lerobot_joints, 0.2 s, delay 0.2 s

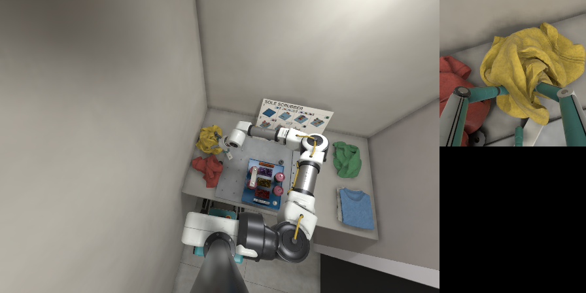R joints 84 24 -111 93 -102 38 -52, 507 119 848, 19 45 -87, 63 -74 -25, 54, tips 0 -5 199, 9 10 200, -64 51 201. Torso joints 415. Base. Camera 45 4 1916, 40 7 -92, 16 -99 0
{"j1.pos": 84.3, "j2.pos": 23.6, "j3.pos": -111.2, "j4.pos": 93.4, "j5.pos": -102.1, "j6.pos": 37.7, "j7.pos": -52.1, "grip.pos": 31, "thumb_x.pos": 0.0, "thumb_y.pos": -4.6, "thumb_z.pos": 198.5, "index_x.pos": 9.3, "index_y.pos": 9.6, "index_z.pos": 199.7, "middle_x.pos": -64.5, "middle_y.pos": 51.0, "middle_z.pos": 201.4, "t1.pos": 414.5, "forward.pos": 0.0, "left.pos": 0.0, "turn_left.pos": 0.0}

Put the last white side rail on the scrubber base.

{"j1.pos": 85.3, "j2.pos": 22.7, "j3.pos": -110.9, "j4.pos": 93.0, "j5.pos": -100.4, "j6.pos": 39.4, "j7.pos": -53.1, "grip.pos": 26, "thumb_x.pos": 0.0, "thumb_y.pos": 3.0, "thumb_z.pos": 195.7, "index_x.pos": 0.2, "index_y.pos": -0.2, "index_z.pos": 195.8, "middle_x.pos": -80.2, "middle_y.pos": 42.5, "middle_z.pos": 198.6, "t1.pos": 414.6, "forward.pos": 0.2, "left.pos": -0.1, "turn_left.pos": 0.0}
